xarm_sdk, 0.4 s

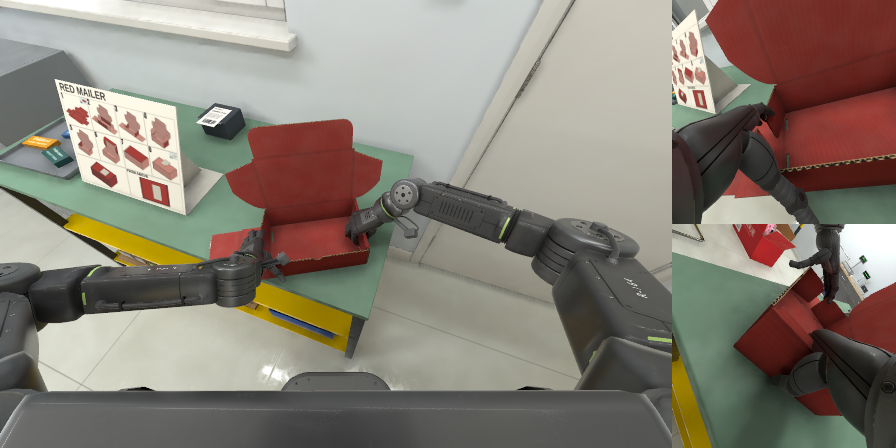R 492 -67 776, 9 1 -100, -14 99 0, 4, tips 14 32 105, 22 48 106, 3 50 103, -11 50 101, -23 49 92. L 421 154 809, 21 -30 -93, -88 -48 -5, 81, tips 13 31 89, 18 -110 90, 3 -111 91, -11 -111 88, -26 -105 70. Base. Head 0 54. Camera 124 1 1363, 58 0 -81, 0 -100 0
right.set_servo_cartesian([491.8, -67.3, 776.2, -179.9, 5.3, -172.1])
right.set_gripper_position(42)
right.move_thumb(13.5, 32.1, 104.5)
right.move_index(21.7, 47.5, 105.8)
right.move_middle(3.2, 49.8, 103.2)
right.move_ring(-10.5, 50.1, 101.3)
right.move_little(-22.7, 49.4, 91.7)
left.set_servo_cartesian([420.9, 153.9, 808.7, -177.1, -21.6, -62.5])
left.set_gripper_position(850)
left.move_thumb(13.0, 31.3, 88.7)
left.move_index(17.8, -109.9, 89.7)
left.move_middle(3.2, -110.8, 90.7)
left.move_ring(-10.8, -111.0, 87.9)
left.move_little(-26.2, -105.3, 69.5)
base.move(0.0, 0.0, 0.0)
head.move(-0.1, 54.4)

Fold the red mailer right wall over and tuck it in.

right.set_servo_cartesian([489.5, -69.1, 762.7, -180.0, 5.0, -172.0])
right.set_gripper_position(0)
right.move_thumb(14.2, 46.5, 98.7)
right.move_index(16.8, 38.6, 102.6)
right.move_middle(3.4, 51.6, 104.4)
right.move_ring(-10.5, 48.9, 101.0)
right.move_little(-22.8, 47.5, 91.5)
left.set_servo_cartesian([421.5, 153.8, 807.9, -177.5, -21.9, -62.0])
left.move_thumb(12.6, 31.1, 88.8)
left.move_index(0.8, -120.3, 75.3)
left.move_middle(14.2, -93.8, 96.6)
left.move_ring(-10.7, -111.0, 87.8)
head.move(-0.2, 54.3)
